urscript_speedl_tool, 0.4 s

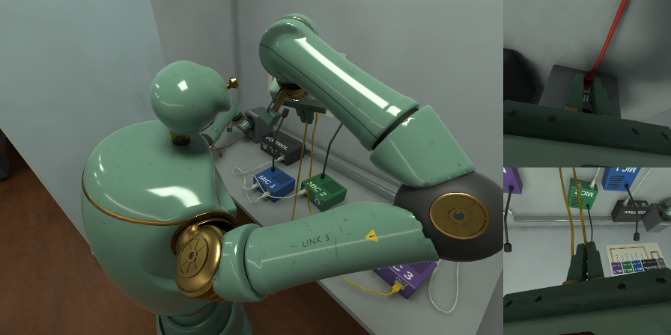R 124 227 490, 33 79 52, -85 1 53, 4. L -37 663 1203, 36 90 25, -57 -1 82, 12. Base. Camera 1507, -1 60 80, 100 2 0

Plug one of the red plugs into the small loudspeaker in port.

speedl(in_tool([-0.064, 0.006, -0.108, 0.00, 0.00, 0.00]), a=5) # right
rq_move(245) # right
speedl(in_tool([0.000, 0.000, 0.000, 0.00, 0.00, 0.00]), a=5) # left
rq_move(255) # left
set_base([0.000, 0.000, 0.000])
